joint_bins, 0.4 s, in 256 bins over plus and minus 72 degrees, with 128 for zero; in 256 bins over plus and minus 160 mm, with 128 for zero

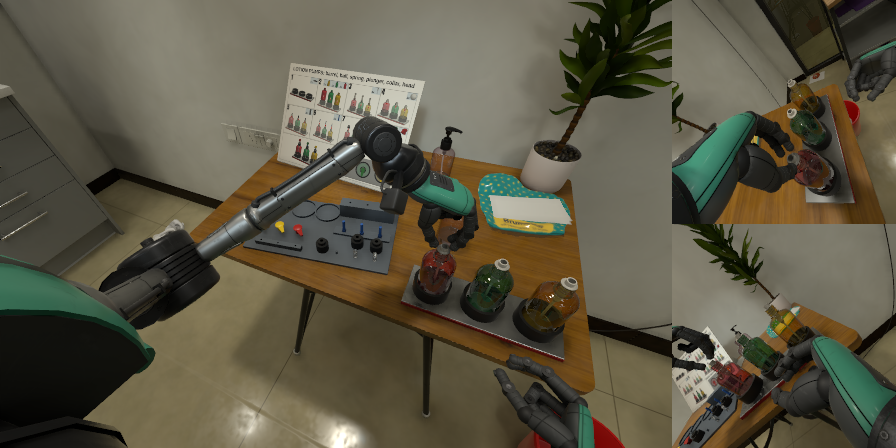R joints -23 43 -29 120 82 25 25, 376 -101 818, 53 84 -14, 84 -54 0, 15, tips 15 32 124, 23 61 125, 6 62 125, -10 40 66, -22 39 60. L joints 47 31 -38 102 68 -75 -24, 503 45 915, 4 -9 -100, -37 93 -9, 15, tips 16 -32 124, 25 -63 125, 7 -62 124, -10 -41 62, -22 -40 56. Torso joints 248. Base. Head 27 39. Camera 128 39 1303, 61 35 -71, 45 -89 -5

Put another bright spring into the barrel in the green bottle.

128 128 128 128 128 128 128 40 128 128 128 128 128 128 128 128 128 128 128 128 128 128 128 129 129 129 129 130 126 128 49 127 128 128 127 129 128 128 129 128 128 128 130 128 128 130 128 128 128 128 128 128
